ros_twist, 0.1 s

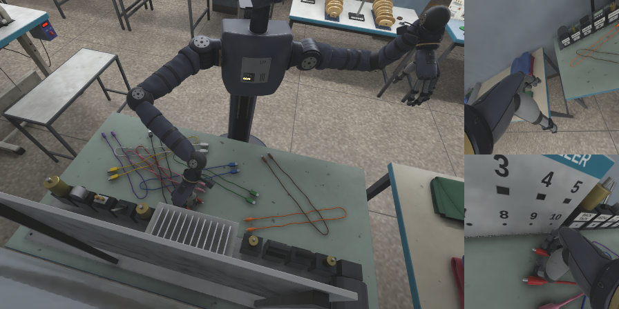R 626 -289 -4, 20 16 -97, 61 -79 0, 10, tips 17 29 107, 17 65 108, 7 43 74, -10 40 66, -21 39 60. L 354 497 376, 0 0 -100, -100 0 0, 96, tips 15 12 123, 21 -106 124, 4 -106 125, -13 -107 122, -28 -104 102. Base. Camera 954 -179 862, -57 8 -82, 6 100 5

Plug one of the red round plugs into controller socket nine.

right_twist: {linear: {x: 0.000, y: 0.000, z: 0.000}, angular: {x: 0.00, y: 0.00, z: 0.00}}
right_gripper: {position: 0.008}
right_thumb: {thumb_x: -0.013, thumb_y: 0.025, thumb_z: 0.003}
right_index: {index_x: 0.006, index_y: -0.020, index_z: 0.000}
right_middle: {middle_x: 0.000, middle_y: 0.000, middle_z: 0.000}
right_ring: {ring_x: 0.000, ring_y: 0.000, ring_z: 0.000}
right_little: {little_x: 0.000, little_y: 0.000, little_z: 0.000}
left_twist: {linear: {x: 0.000, y: 0.000, z: 0.000}, angular: {x: 0.00, y: 0.00, z: 0.00}}
left_gripper: {position: 0.096}
left_thumb: {thumb_x: 0.000, thumb_y: 0.000, thumb_z: 0.000}
left_index: {index_x: 0.000, index_y: 0.000, index_z: 0.000}
left_middle: {middle_x: 0.000, middle_y: 0.000, middle_z: 0.000}
left_ring: {ring_x: 0.000, ring_y: 0.000, ring_z: 0.000}
left_little: {little_x: 0.000, little_y: 0.000, little_z: 0.000}
cmd_vel: {linear: {x: 0.000, y: 0.000}, angular: {z: 0.00}}
